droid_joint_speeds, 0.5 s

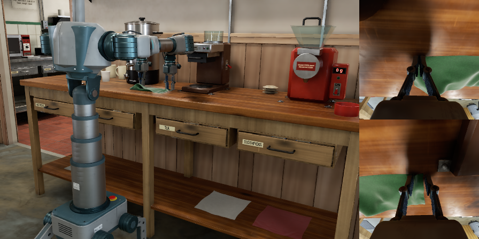R joints 95 19 -100 70 -85 82 -129, 592 -93 920, 0 0 -100, 0 -100 0, 28. L joints 94 22 -99 72 94 -83 49, 594 115 922, 0 0 -100, 0 -100 0, 2. Torso joints 348. Base. Camera -1061 -1145 1226, 83 49 -25, 51 -86 1

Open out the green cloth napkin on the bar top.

[0.11, -0.05, 0.07, -0.03, 0.07, 0.13, 0.02, 0.74, 0.00, 0.06, 0.00, 0.03, -0.01, 0.00, -0.03, 0.99, 0.000, 0.000, 0.000, 0.000]
